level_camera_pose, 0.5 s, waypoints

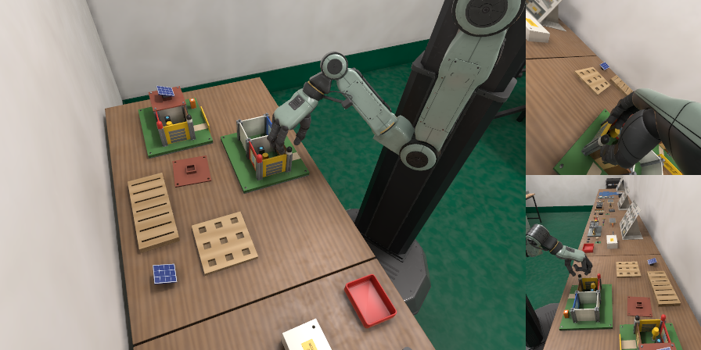R 86 737 774, -7 100 1, -86 -6 -51, 43, tips 19 25 149, 31 87 150, 9 87 150, -13 48 80. Base. Camera 1675, 1 75 66, 100 -1 0
R521684443493600501414494449043t500500500i500500500m500500500r500500500 B500500500

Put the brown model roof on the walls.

R495683444495600500410495457043
